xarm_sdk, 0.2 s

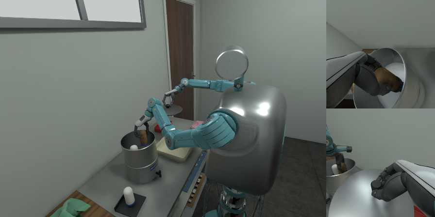R 570 -178 370, -16 58 -80, 92 37 9, 22, tips 15 27 125, 21 67 125, 4 60 125. L 566 129 281, 0 0 -100, -44 -90 0, 42, tips 15 -17 124, 22 -74 126, 4 -73 125. Base. Camera -117 722 851, 58 -71 -41, -79 -60 -9
right.set_servo_cartesian([569.8, -177.6, 370.2, 173.6, -36.4, 115.8])
right.set_gripper_position(193)
right.move_thumb(15.5, 26.8, 124.6)
right.move_index(21.2, 66.9, 125.1)
right.move_middle(4.3, 60.3, 124.9)
left.set_servo_cartesian([566.0, 128.8, 281.3, -180.0, 0.0, -26.3])
left.set_gripper_position(370)
left.move_thumb(15.1, -17.1, 124.2)
left.move_index(21.7, -74.3, 125.6)
left.move_middle(3.9, -73.4, 125.4)
base.move(0.0, 0.0, 0.0)

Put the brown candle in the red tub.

right.set_servo_cartesian([569.7, -177.5, 371.2, 173.6, -36.4, 115.8])
right.set_gripper_position(62)
right.move_thumb(16.5, 36.8, 122.5)
right.move_index(20.7, 60.7, 123.7)
right.move_middle(4.0, 57.9, 123.7)
left.set_servo_cartesian([565.1, 129.4, 317.3, -180.0, 0.0, -35.8])
left.set_gripper_position(238)
left.move_thumb(16.1, -34.2, 121.2)
left.move_index(20.7, -63.4, 123.6)
left.move_middle(4.3, -67.1, 123.2)
